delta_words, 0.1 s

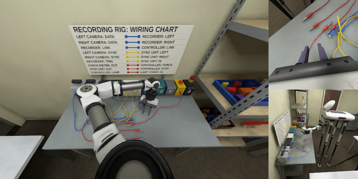R 84 572 326, -15 92 -37, -93 -1 37, 30. Base. Head 0 46. Camera 672, 0 72 70, 100 0 0

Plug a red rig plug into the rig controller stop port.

R left 27 down 6 near 15 cw 18 B500500500 E501500
